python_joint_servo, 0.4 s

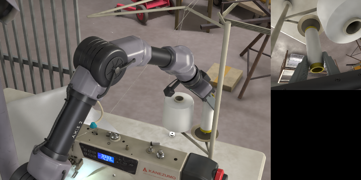R joints -23 33 87 -25 31 19, 645 228 294, 57 10 -82, -18 98 0, 37. Torso joints 126. Camera -38 -756 1182, 32 75 -58, 92 -39 0
arm.servo_j([-0.409, 0.576, 1.524, -0.442, 0.533, 0.330])
arm.gripper.move(0.037)
torso.move(0.126)

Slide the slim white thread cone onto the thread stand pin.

arm.servo_j([-0.410, 0.600, 1.551, -0.462, 0.476, 0.385])
arm.gripper.move(0.028)
